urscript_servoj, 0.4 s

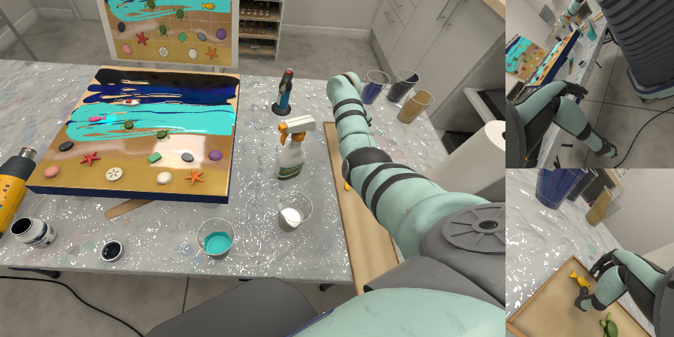R joints 43 28 31 45 1 -106 121, 478 -598 19, 0 0 -100, -42 -91 0, 16, tips 14 19 91, 14 59 92, 5 36 62. L joints -21 68 21 90 139 -99 -53, 271 518 101, -7 -3 -100, -41 91 0, 81, tips 13 16 100, 18 -95 101, 3 -95 102. Torso joints 256. Base. Head -25 50. Camera 118 -32 611, 49 -27 -83, -42 -91 5
servoj([0.7518, 0.4903, 0.5375, 0.7784, 0.0251, -1.8514, 2.1049]) # right
rq_move(203) # right
set_thumb([0.014, 0.019, 0.091]) # right
set_index([0.014, 0.059, 0.092]) # right
set_middle([0.005, 0.036, 0.062]) # right
servoj([-0.3702, 1.1813, 0.3743, 1.5778, 2.4334, -1.7237, -0.9195]) # left
rq_move(0) # left
set_thumb([0.013, 0.016, 0.100]) # left
set_index([0.018, -0.095, 0.101]) # left
set_middle([0.003, -0.095, 0.102]) # left
set_torso([0.256])
set_base([0.000, 0.000, 0.0000])
set_head([-0.4350, 0.8739])

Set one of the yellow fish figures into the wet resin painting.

servoj([0.7523, 0.4922, 0.5294, 0.7539, 0.0197, -1.8275, 2.1097]) # right
rq_move(204) # right
set_middle([0.005, 0.036, 0.063]) # right
set_thumb([0.013, 0.017, 0.100]) # left
set_base([0.000, 0.000, -0.0001])
set_head([-0.4325, 0.8729])
